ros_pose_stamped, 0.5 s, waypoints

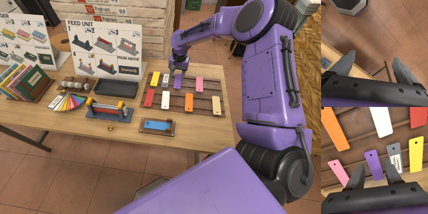R 573 -368 74, 0 0 -100, 66 75 0, 49. L 371 416 254, 0 0 -100, 0 100 0, 94. Base. Head -27 56. Camera 113 -32 617, 50 -25 -83, -45 -89 0
right_pose: {position: {x: 0.5729, y: -0.3679, z: 0.0744}, orientation: {x: -0.355, y: -0.935, z: -0.002, w: 0.002}}
right_gripper: {position: 0.0491}
left_pose: {position: {x: 0.3710, y: 0.4157, z: 0.2535}, orientation: {x: 0.000, y: 1.000, z: 0.000, w: 0.001}}
left_gripper: {position: 0.0940}
base: {forward: 0.0000, left: 0.0000, turn_left: 0.000}
head: {pan: -0.471, tilt: 0.979}

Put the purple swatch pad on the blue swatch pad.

right_pose: {position: {x: 0.5920, y: -0.3893, z: 0.0291}, orientation: {x: -0.305, y: -0.952, z: -0.001, w: 0.002}}
left_pose: {position: {x: 0.3711, y: 0.4160, z: 0.2533}, orientation: {x: 0.000, y: 1.000, z: 0.000, w: 0.000}}
base: {forward: 0.0001, left: 0.0000, turn_left: 0.000}
